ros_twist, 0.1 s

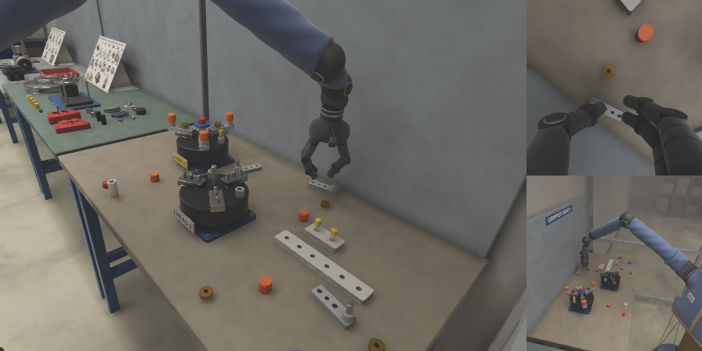R 740 -867 95, 13 2 -99, -23 97 -1, 27, tips 0 -25 176, 15 24 178, -15 24 178. Base. Camera -135 -968 540, 83 27 -48, 34 -94 5

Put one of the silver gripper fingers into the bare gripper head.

twist: {linear: {x: 0.053, y: -0.051, z: 0.010}, angular: {x: 0.02, y: -0.22, z: -1.65}}
gripper: {position: 0.028}
thumb: {thumb_x: 0.000, thumb_y: 0.000, thumb_z: 0.000}
index: {index_x: 0.000, index_y: 0.000, index_z: 0.000}
middle: {middle_x: 0.000, middle_y: 0.000, middle_z: 0.000}
cmd_vel: {linear: {x: 0.000, y: 0.000}, angular: {z: 0.00}}
